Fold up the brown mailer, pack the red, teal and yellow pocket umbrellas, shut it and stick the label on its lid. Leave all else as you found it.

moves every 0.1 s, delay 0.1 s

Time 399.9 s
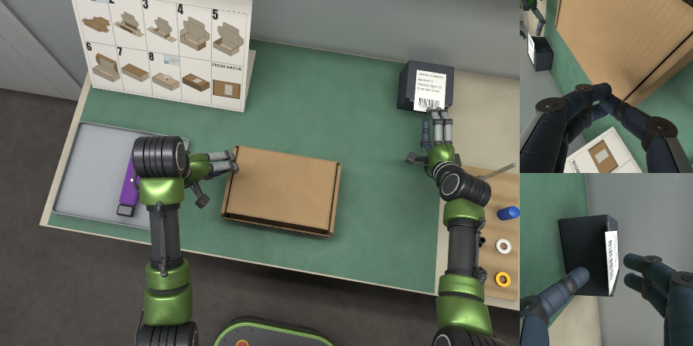C576 R608732344501518598501402518036t500473645i512526647m488526647e584676214 L484716310569569524435573477000t500502644i512497645m488497646e458689218

R500499512
R500498506
hold
hold
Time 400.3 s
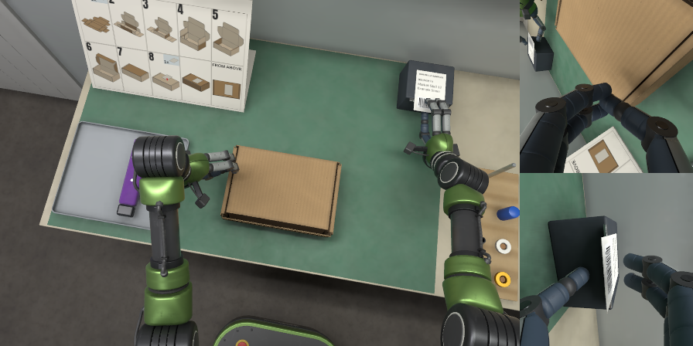C576 R609732350501518598501402518036t500473645i512526647m488526647e586667222 L484716310569569524435573477000t500502644i512497645m488497646e458689218

hold
hold
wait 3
R499498497
hold
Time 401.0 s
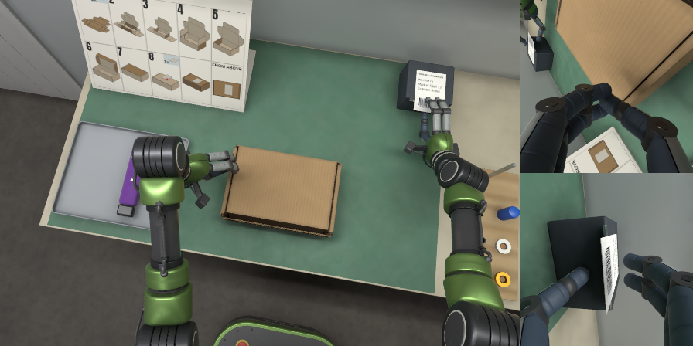C576 R609732350501518598501402518036t500473645i512526647m488526647e586667223 L484716310569569524435573477000t500502644i512497645m488497646e458689218

hold
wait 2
Rt500504500i500495500m500496500
Rm500495500
Rt500504500i500494500m500495500
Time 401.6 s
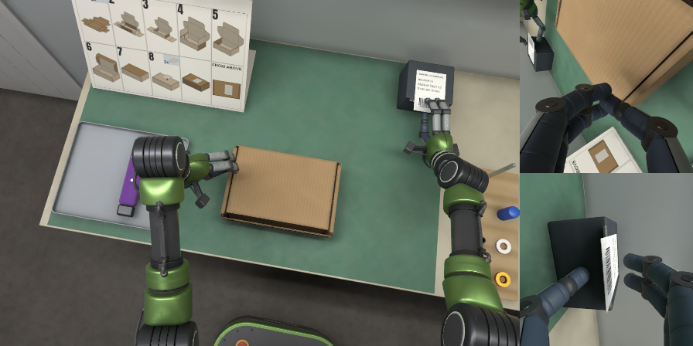C576 R608732350501518598501402518034t500474645i512525647m488525647e586667222 L484716310569569524435573477000t500502644i512497645m488497646e458689218

Rt500504500i500494500m500495500
Rt500504500i500494500m500495500
Rt500504500i500494500m500495500
Rt500504500i500494500m500495500
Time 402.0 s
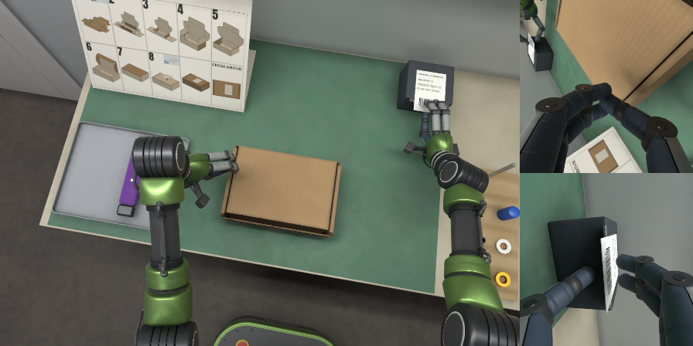C576 R608732350501518598501402518022t500479645i512518647m488519647e586667222 L484716310569569524435573477000t500502644i512497645m488497646e458689218

Rt500504500i500494500m500495500
Rt500504500i500494500m500495500
Rt500504500i500494500m500495500
Rt500504501i500494500m500495500
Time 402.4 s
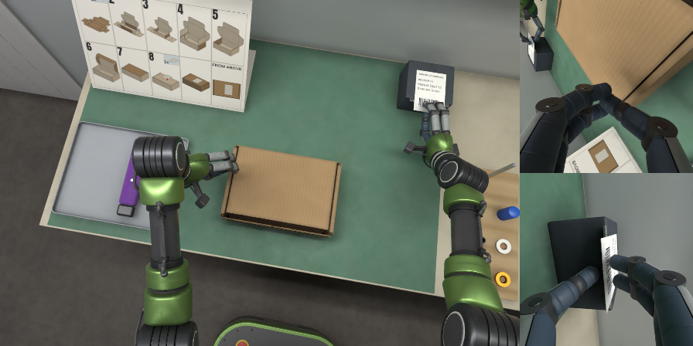C576 R608732350501518598501402518011t500484645i512511647m488513647e586667222 L484716310569569524435573477000t500502644i512497645m488497646e458689218

Rt500504500i500495499m500495500
Rt500505500i500499499m500495500
R500499498t500506500m500495500
Rt500505500m500499500
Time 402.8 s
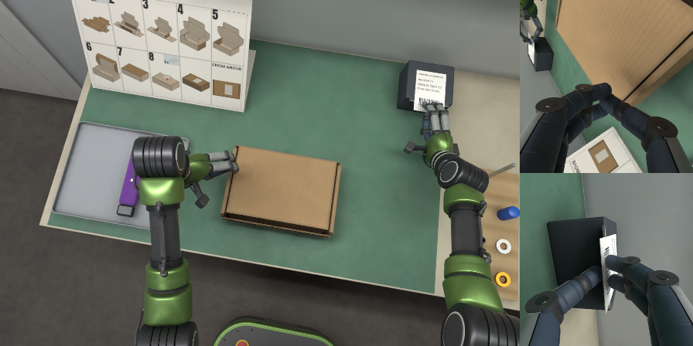C576 R608731350501518598501402518001t500489646i512507647m488508647e586667222 L484716310569569524435573477000t500502644i512497645m488497646e458689218

Rt500502499i500496499m500496499
Rt500507496i500491497m500491496
Rt500512492i500487494m500486493
Rt500514492i500487494
Rm500487494
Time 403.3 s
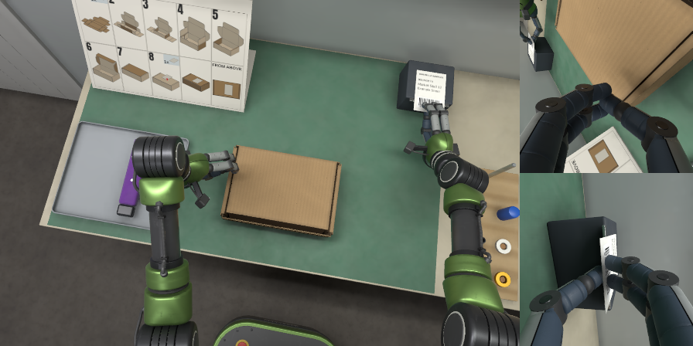C576 R608731350501518598501402518000t500493645i512506647m488506647e586667222 L484716310569569524435573477000t500502644i512497645m488497646e458689218

hold
R500499496
R499499495
R499498492
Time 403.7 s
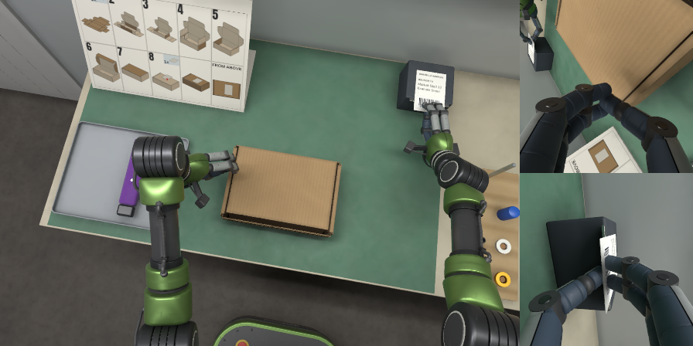C576 R608731350501518598501402518000t500493644i512506646m488506647e586667222 L484716310569569524435573477000t500502644i512497645m488497646e458689218

R498498488
R498496483
R497493479
R497491481t500512495i500486494
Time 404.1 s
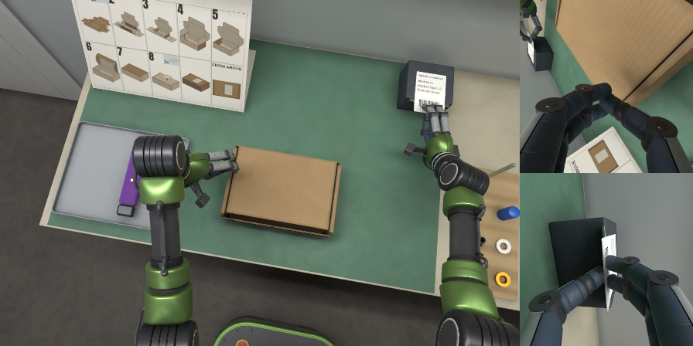C576 R608731348501518598501402518000t500494644i512506647m488506647e585672218 L484716311569569524435573477000t500502644i512497645m488497646e458689218

R497492483
R497493487i500486493m500486493
hold
hold
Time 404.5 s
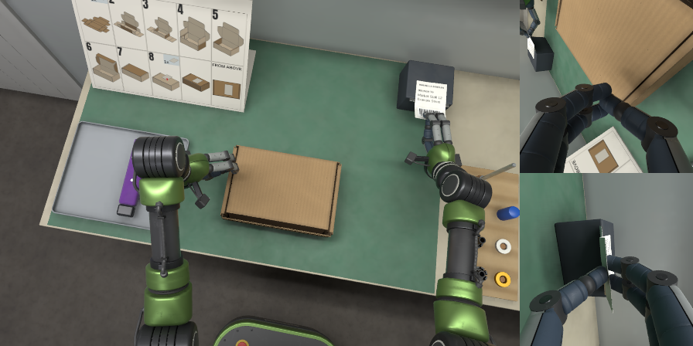C576 R607729342501518598501402518000t500494644i512506647m488506647e583679209 L484716310569569524435573477000t500502644i512497645m488497646e458689218

hold
hold
hold
hold
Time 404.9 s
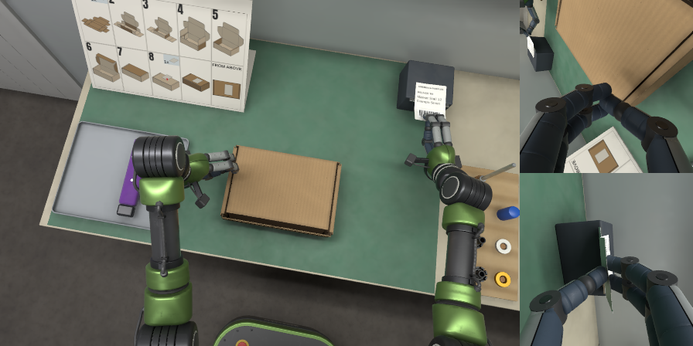C576 R607728341501518598501402518000t500494644i512505647m488506647e582680208 L484716310569569524435573477000t500502644i512497645m488497646e458689218

hold
R500499499
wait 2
R500493497
R500486495
R498477492
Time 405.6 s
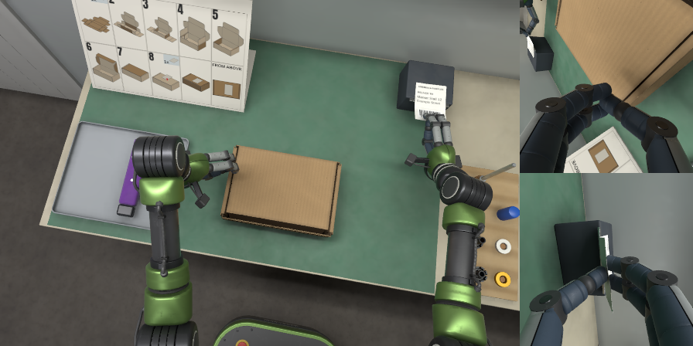C576 R607727341501518598501402518000t500494644i512505647m488506647e582680208 L484716310569569524435573477000t500502644i512497645m488497646e458689218

R496470490
R492464485t500510495i500486493
R489460481
R484459478
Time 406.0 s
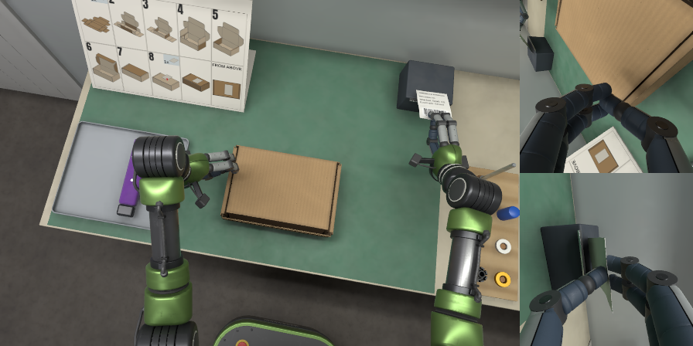C576 R605717337501518598501402518000t500494644i512505647m488506647e581684203 L484716310569569524435573477000t500502644i512497645m488497646e458689218

R481461478
R474466477
R469472476
R464481476
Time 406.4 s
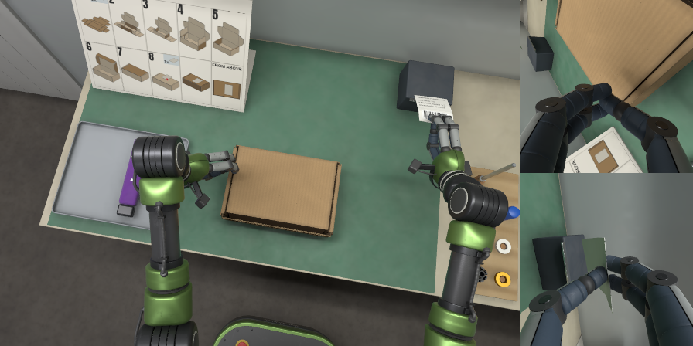C576 R598705330501518598501402518000t500494644i512505647m488505647e577688196 L484716310569569524435573477000t500502644i512497645m488497646e458689218

R461487477
R460491478
R458491478
R457492477
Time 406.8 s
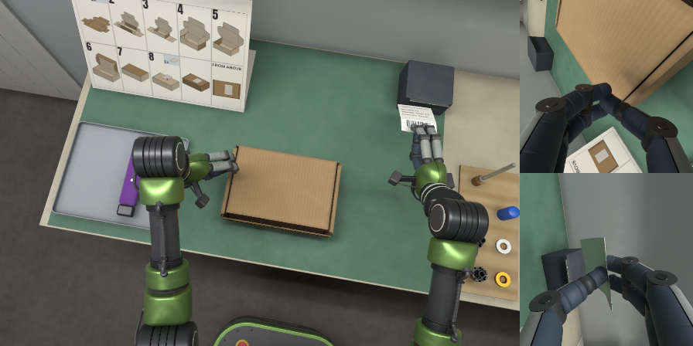C576 R585701323502518598501402518000t500494644i512505647m488505647e572692188 L484716310569569524435573477000t500502644i512497645m488497646e458689218

R455492477
R455492477
R456492477
R456492477
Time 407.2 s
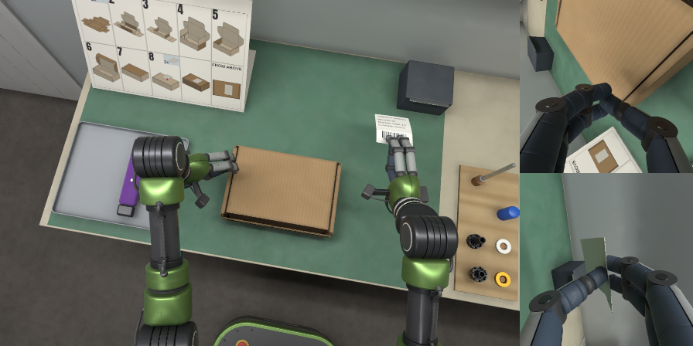C576 R570698315502518598501402518000t500494644i512505647m488505647e567694181 L484716310569569524435573477000t500502644i512497645m488497646e458689218

R456493478t500510496i500485492
R456495479
R456497480
R455500479
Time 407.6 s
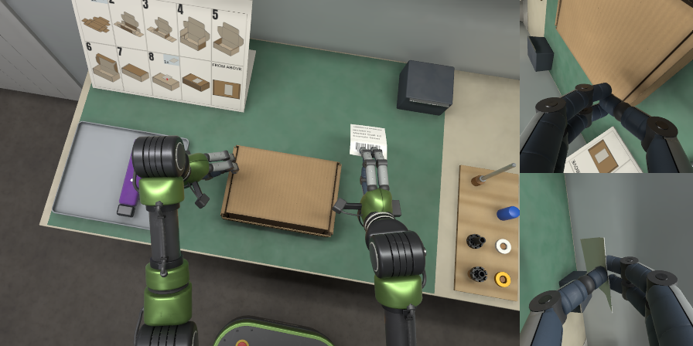C576 R555696308502518598501402518000t500493644i512505646m488505647e564696176 L484716310569569524435573477000t500502644i512497645m488497646e458689218

R454500480
R453502480
R453502480
R454502479
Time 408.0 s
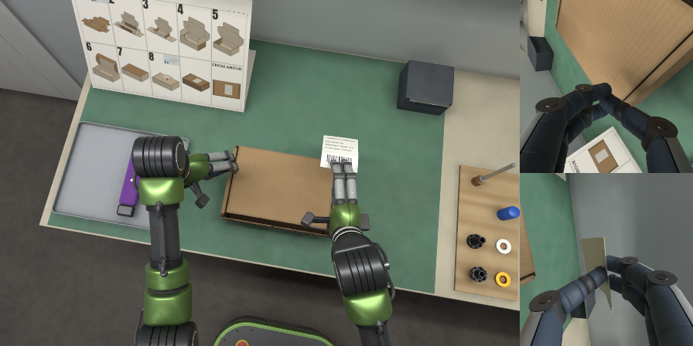C576 R539697302502518598501402518000t500493644i512505646m488505647e562696172 L484716310569569524435573477000t500502644i512497645m488497646e458689218

R457502478
R461502479
R465502481
R471502484
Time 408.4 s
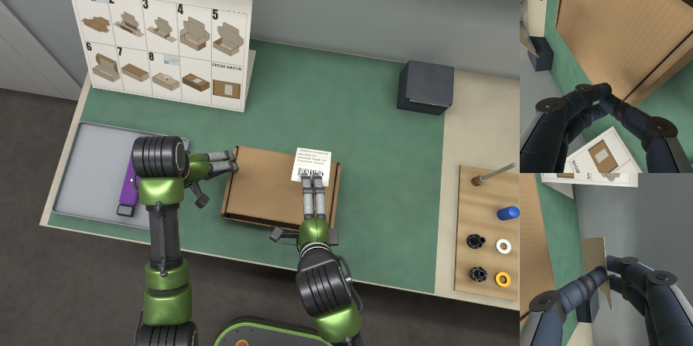C576 R524697296502518598501402518000t500493644i512505646m488505647e560697170 L484716310569569524435573477000t500502644i512497645m488497646e458689218

R477502488
R486501492
hold
hold
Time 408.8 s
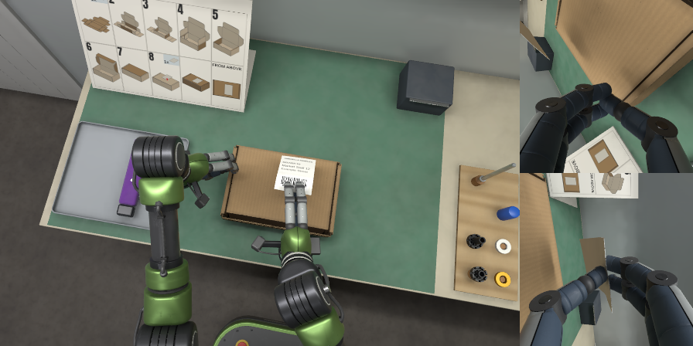C576 R517698292502518598501402518000t500493644i512505646m488505647e558697169 L483716310569569524435573477000t500502644i512497645m488497646e458689218

hold
hold
R501504499 L505500499500502500500
R500510500501500501500 L510501500500505501500
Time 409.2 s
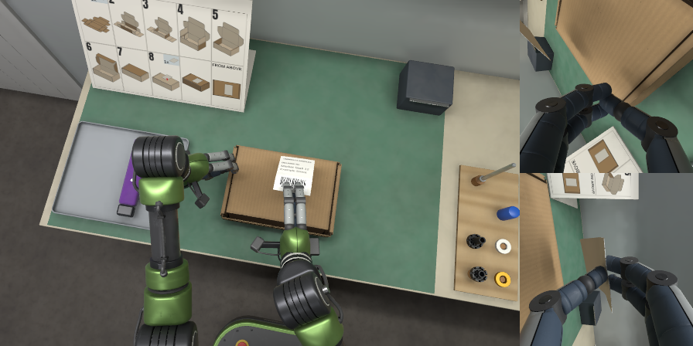C576 R516698292501518598501402518000t500493644i512505646m488505647e558697169 L484716310569569524435573477000t500502644i512497645m488497646e458689218

R500519500501500503500 L518502501500508502500
R500525500501500504500 L524503503500511502500
R500530499501500505500 L530504504500513503500
R501532498501500504500 L534504506500515503500
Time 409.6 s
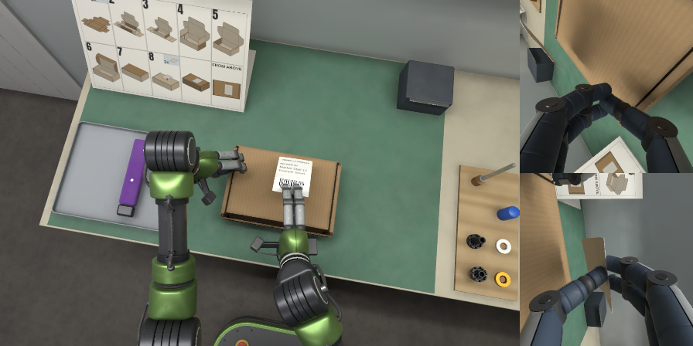C576 R516705292501517599504402517000t500493644i512505646m488505647e559697168 L489717311570570517432572484000t500502644i512497645m488497646e460688220

R501527498500500503500 L536504506500516503500
R501520499500500502500 L538504506499516503500
R501514499t500509497i500485492m500486493 L541504503499515503500
R501511499 L543503500500513503500
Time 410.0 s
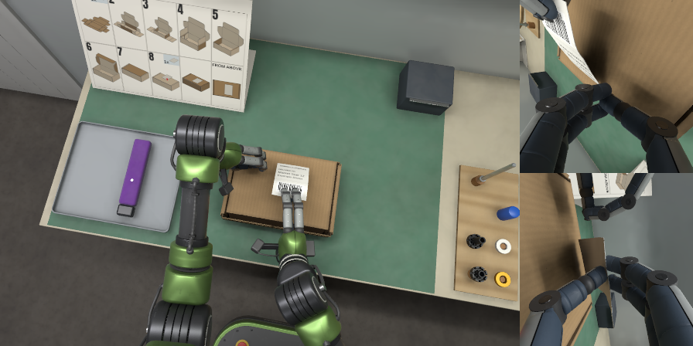C576 R516714292501517599507402516000t500493644i512505646m488505647e560697166 L502719313569572504428569496000t500502644i512497645m488497646e464685226

R501508498 L541503497500510502500
R500506497 L537503496500508502500
R499505496 L530502496500506501500
R499504496 L523502497500505501500
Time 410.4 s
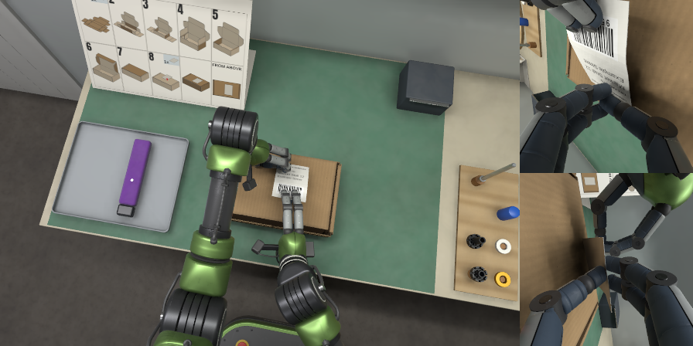C576 R516717292500517599508402517000t500493645i512504646m488505647e561697165 L515721312567574495426567505000t500502644i512497645m488497646e470681231

L514501497
L507500499
hold
L501499499
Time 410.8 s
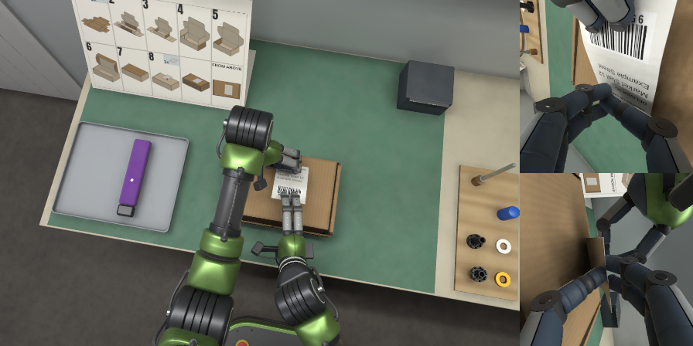C576 R516718291500517599508402517000t500493645i512504646m488505647e561697165 L520721312566575493426567507000t500502644i512497645m488497646e473680232

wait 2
L499503499
R500499500 L498508500
R500500502 L498511499
R500500503 L498512499
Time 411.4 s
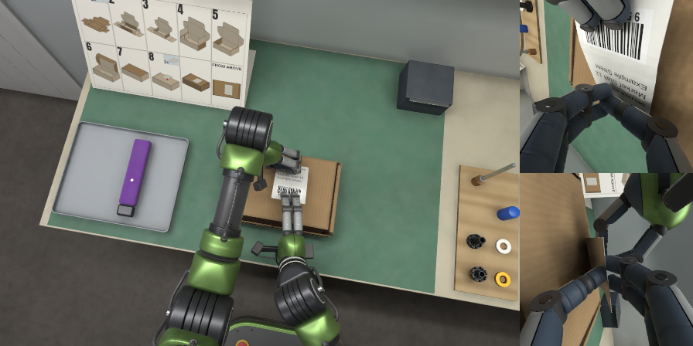C576 R516718291500517599508402517000t500493645i512504646m488505647e561697165 L519723312566575493426567507000t500502644i512497645m488497646e473680232

R501500503 L499512498
R501500503 L499511499
L499509499
L499507498
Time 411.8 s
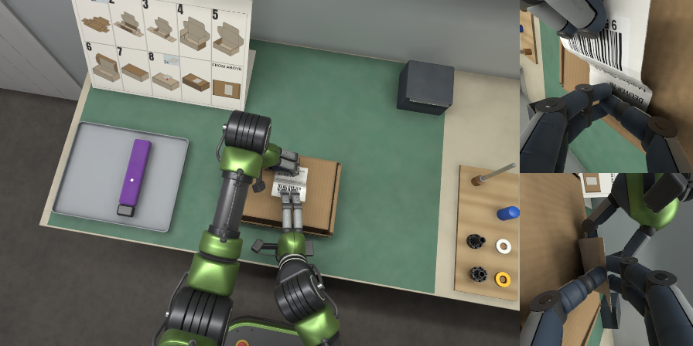C576 R516718293500517599508402517000t500493645i512504646m488505647e560697166 L519727312566574493426567507000t500501643i512496645m488496646e473681231

Lm500510495
L500504498
hold
Lt500495497i500508496m500508496
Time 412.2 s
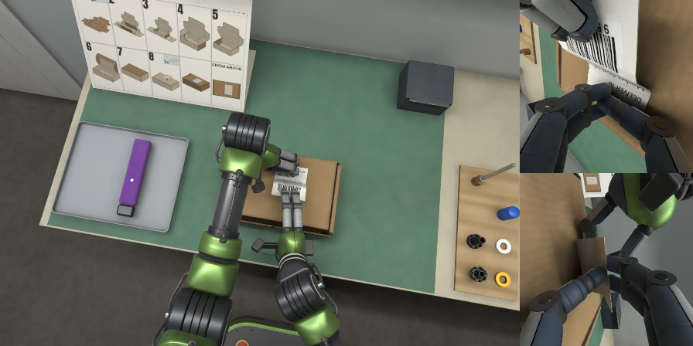C576 R516718293500517599508402517000t500492645i512505646m488504646e560697166 L519728312566574493426567507000t500499642i512496646m488496646e473681231

Lt500499499i500505498m500505498
Lt500501501i500503499m500503499
R500498497t500505498i500492496m500494497
R499497496t500501500i500499500m500500501 Lt500499500i500505498m500505498
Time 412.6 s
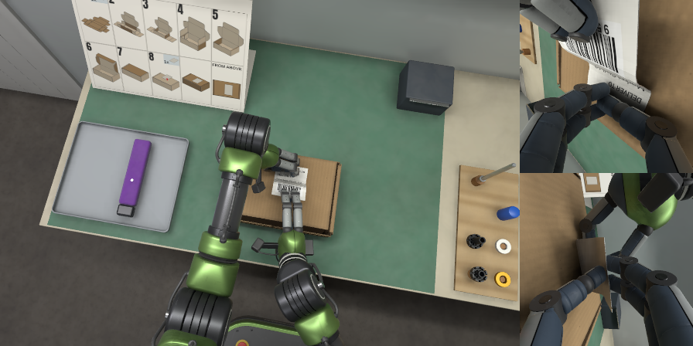C576 R516718293500517599508402517000t500492645i512505646m488504646e560697166 L519728312566574493426567507000t500499642i512495646m488495646e473681231

R499496492t500499500i500502500m500502500 Lm500506498
R498496487t500497500i500503500m500503500 Lt500498499i500506497
R497497482t500497499i500503499m500504499 Lt500497499i500507497m500507497
R497497477t500495499i500508500m500509500 Lm500508497
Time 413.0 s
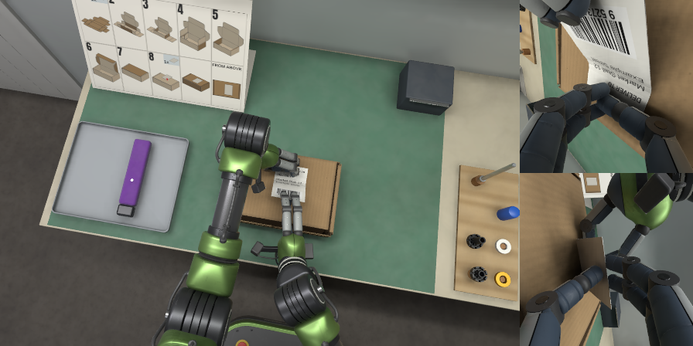C576 R516717291501517599508402517004t500486647i512507647m488506647e561697165 L519728312566574493426567507000t500499642i512495646m488495646e473681231

R499497472t500494498i500510500m500511500 Lt500496498i500508497m500508496
R502496468t500496498
R507495469t500498498i500505500 Lt500499500i500506498m500506498
R513494471 Lt500501501i500504499m500504499
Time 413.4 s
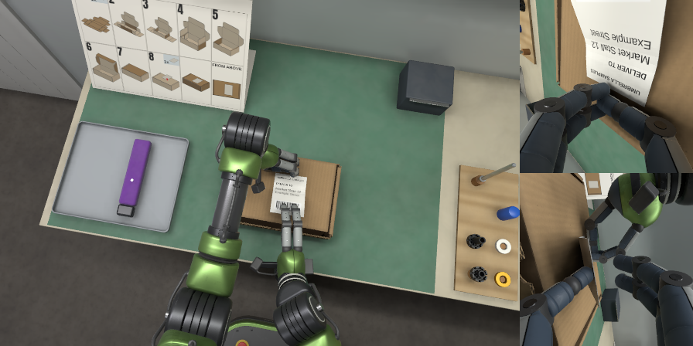C576 R516716282500517599508402517022t500478645i512516647m488517647e564698159 L519728312566574493426567507000t500499642i512495646m488495646e473681231

R513494478t500500499 Lt500499500i500505498
R509496487 Lm500505498
R504498494t500501500 Lm500506498
Lt500498499i500506497m500506497
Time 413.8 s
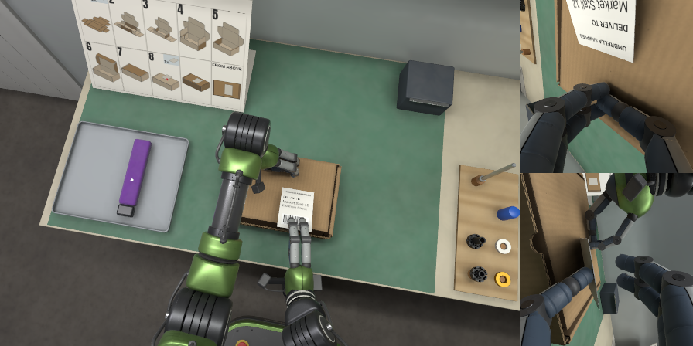C576 R519715275500517599508402517023t500478644i512518647m488518647e568698152 L519728312566574493426567507000t500499643i512495646m488495647e473681231

Rt500501501 Li500507497m500507497
Rt500501501 Lt500497498
Rt500501501 Lt500495498i500508497m500508497
Rt500501501 Lt500494497i500509496m500509496
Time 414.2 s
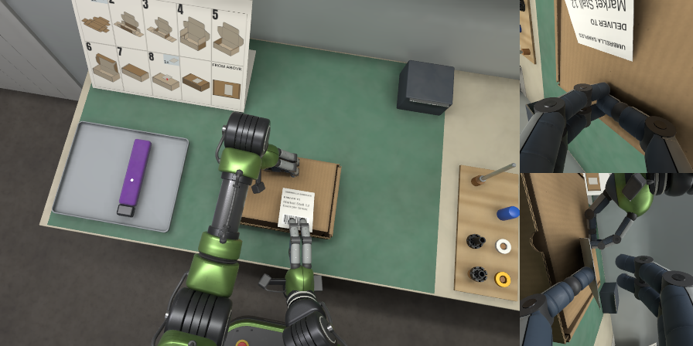C576 R519715275500517599508402517022t500479645i512518647m488518647e569698152 L519728312566574493426567507000t500499642i512495646m488495646e473681231

R500500500t500501500 Lt500498499i500506497m500506497
R500501500 Lt500501501i500504499m500504499
hold
Lm500504498
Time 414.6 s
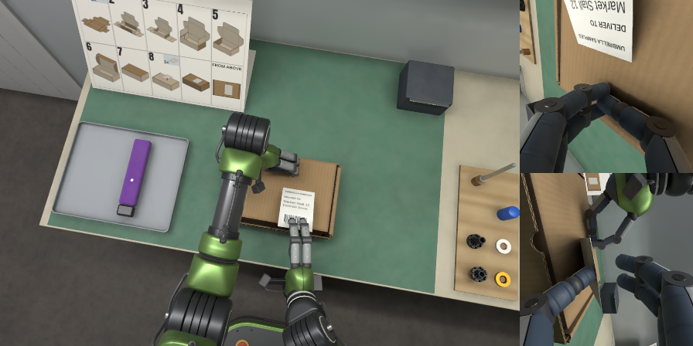C576 R519715275500517599508402517021t500480645i512518647m488518647e569698152 L519728312566574493426567507000t500499643i512495646m488495647e473681231

Li500504498m500504498
hold
Lt500499500i500505498m500505498
Lt500499499i500506497m500507497
Lt500498499i500507497
Lt500497499m500508497
Ri500498500m500498500 Lt500495497i500509496m500509496
Ri500495500m500495500 L501499499t500498499i500506497m500507497
Ri500495500m500495500 L501495499t500506501i500500499m500500499
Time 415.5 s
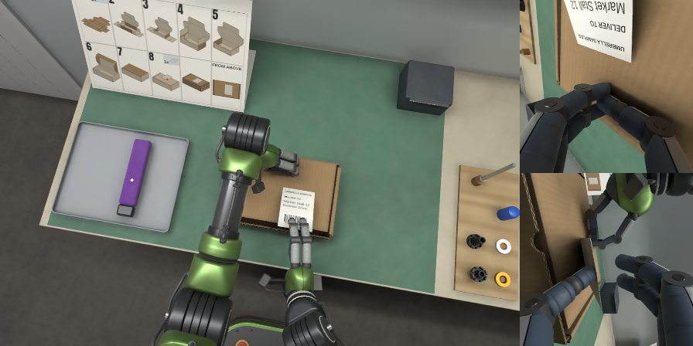C576 R519715275500517599508402517020t500480645i512517647m488517647e569698152 L519728312566574493426567507000t500499642i512495646m488495646e473681231

Ri500495500m500495500 L503486499500500502500t500513503i500494500m500494500
Ri500495500m500495500 L506475499501500505500t500513503i500492501m500492501
Ri500495500m500495500 L508472498501500507500m500493501
Ri500495500m500495500 L509477498501500507500
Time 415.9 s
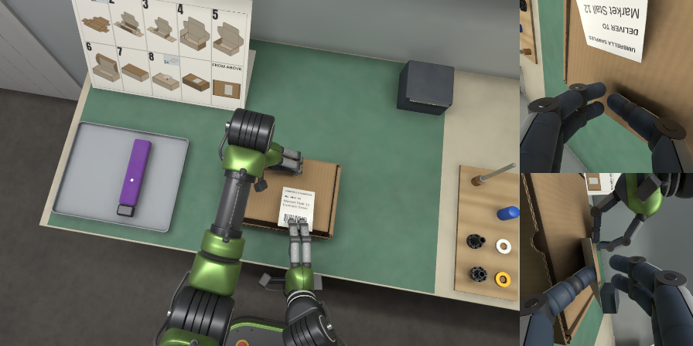C576 R519715275500517599508402517014t500480645i512511647m488511647e569698152 L520723312564577493424564508004t500511645i512490646m488490647e473680231

Ri500495500m500494500 L506487498
Rt500501500i500499500m500499500 L504494498500500503500
Rt500505498i500498498m500498498
Rt500508497i500496497m500496497
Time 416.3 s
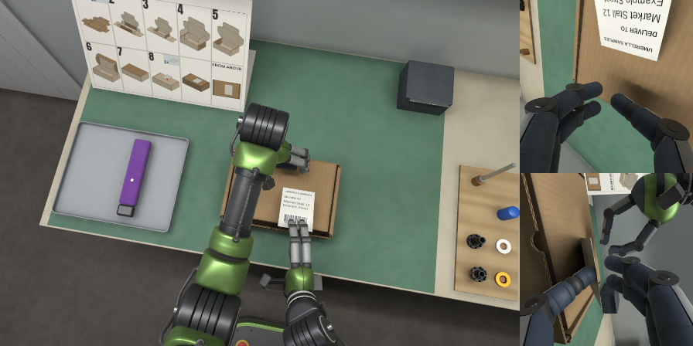C576 R519715275500517599508402517009t500481645i512507647m488506647e569698152 L522719311560580494420560508009t500513646i512488647m488487647e476679232

R500499499t500510497i500494497m500494497
Rt500506498
Rt500505499i500496499m500496499
Ri500496499
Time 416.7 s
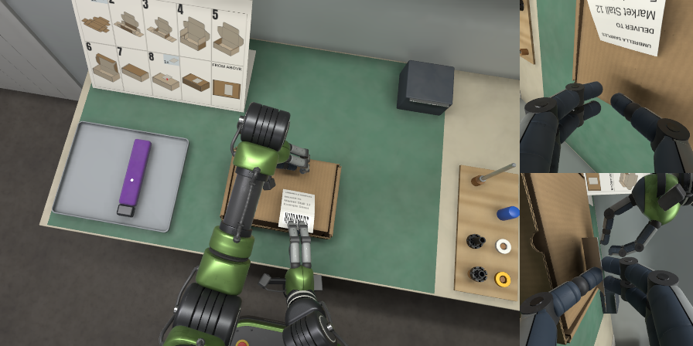C576 R519715275500517599508402517000t500488643i512503644m488503644e569698152 L522719311559580494420560508009t500513646i512488647m488487647e476679232

R501497500m500496499
R501494502t500505498i500495498m500495498
R500491507
R498489513
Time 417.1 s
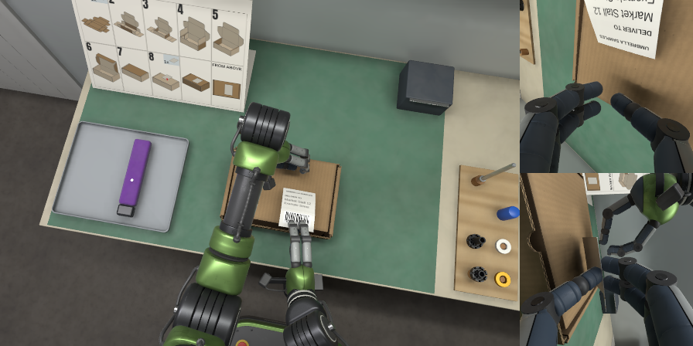C576 R520714276500517599508402517000t500488643i512502645m488502645e569698152 L522719311559580494420560508009t500513646i512488647m488487647e476679232

R497490521
R496494527
R496498528
R495503527
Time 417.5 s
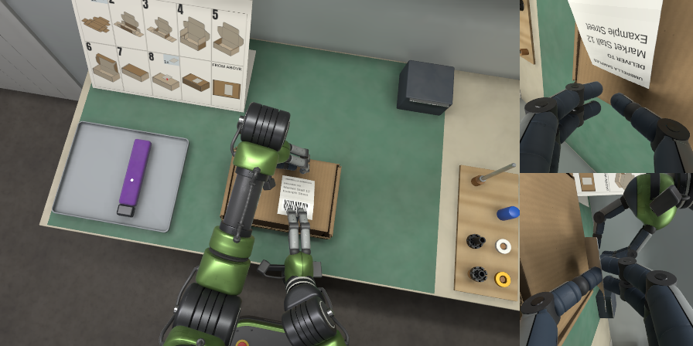C576 R519712283500517599508402516000t500488643i512502644m488502645e565698157 L522719311559580494420560508009t500513646i512488647m488487647e476679232

R497507521
R497510515
R498509508 L500502499
R499508503 L500507499
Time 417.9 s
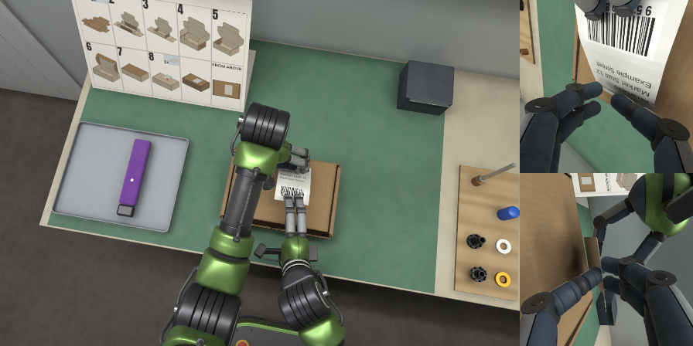C576 R517714290501517599508402516000t500488643i512502644m488502645e562698163 L522719311559580494420560508009t500513646i512488647m488487647e476679232

R500505501i500496499 L500511500
R502504502 L500513500
R502502503t500506498 L500513499
R501501504i500495498 L500513498
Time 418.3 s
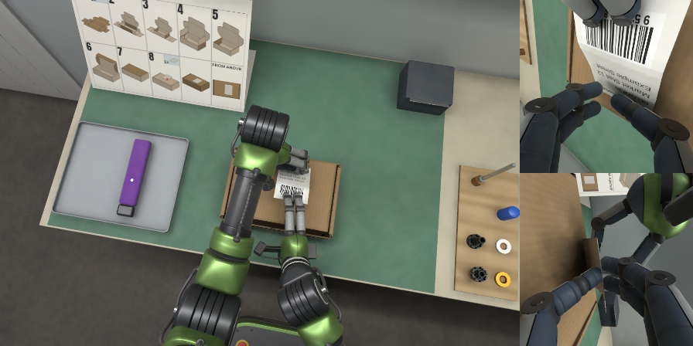C576 R518716291500517599508402517000t500488643i512502645m488502645e561698164 L522723311559580494420560508009t500513646i512488647m488487647e476679232

R500500503 L500512498
L500510498
L500507499
Ri500494497 L500506498t500505502
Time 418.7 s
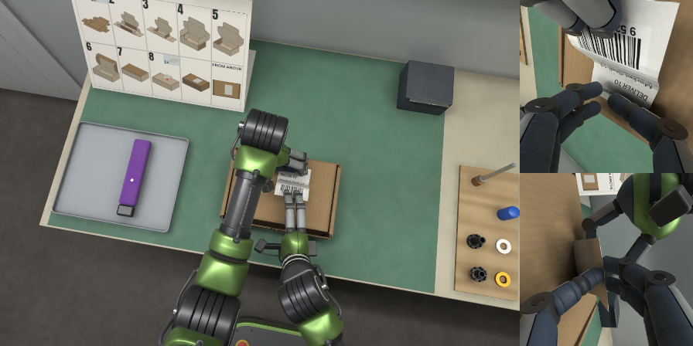C576 R518716293501517599508402517000t500488643i512502645m488502645e561697165 L521726311559580494420560508005t500509644i512488647m488487647e476680232

hold
Lt500508503
Lt500510504
Lt500511504
